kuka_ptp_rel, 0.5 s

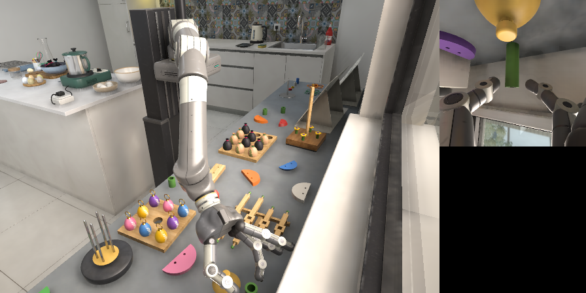R joints 49 87 -11 48 -60 -30 -19, 672 -672 891, 72 -39 -58, 49 87 2, 44, tips 0 -35 176, 30 124 157, 0 33 178, -30 124 157. Torso joints 923. Base. Camera 840 -1044 1451, -45 76 -48, 87 49 -3

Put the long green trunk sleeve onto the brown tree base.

PTP_REL {A1 -0.29, A2 4.40, A3 -1.56, A4 -7.98, A5 -6.05, A6 1.22, A7 8.13}
